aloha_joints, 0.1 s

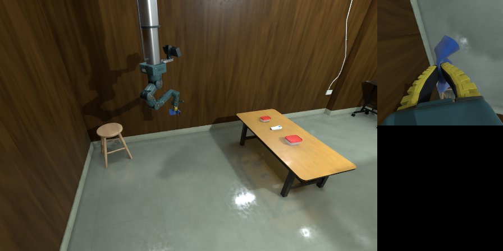R joints -9 -60 82 82 14 -91 43, 295 43 206, 17 27 -95, -50 -81 -32, 2. Torso joints 85. Base. Camera -1128 -1333 1212, 66 54 -53, 63 -77 0
[-0.157, -1.054, 1.428, 1.423, 0.242, -1.582, 0.743, 0.02, 0.085, 0.000, 0.000, 0.000]

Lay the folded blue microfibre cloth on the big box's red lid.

[-0.159, -1.056, 1.428, 1.424, 0.239, -1.582, 0.746, 0.02, 0.085, 0.049, -0.036, -0.092]
